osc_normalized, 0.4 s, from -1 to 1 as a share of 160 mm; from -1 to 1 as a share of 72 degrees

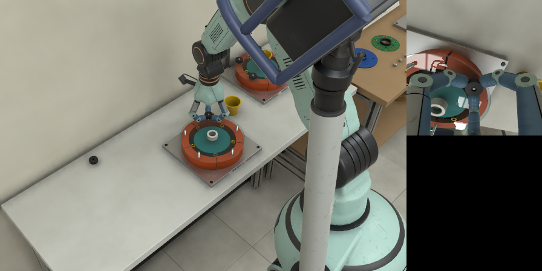R 427 -116 893, -1 0 -100, -37 -93 0, 21, tips 0 -19 132, 16 8 132, -16 9 132. Base. Camera -211 755 1932, 42 -55 -72, -79 -61 1

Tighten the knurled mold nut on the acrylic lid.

[0.000, 0.000, -0.002, 0.003, 0.000, -0.478, 0.91, 0.000, 0.000, 0.000, 0.000, 0.000, 0.000, 0.000, 0.000, 0.000, 0.000, 0.000, 0.000]
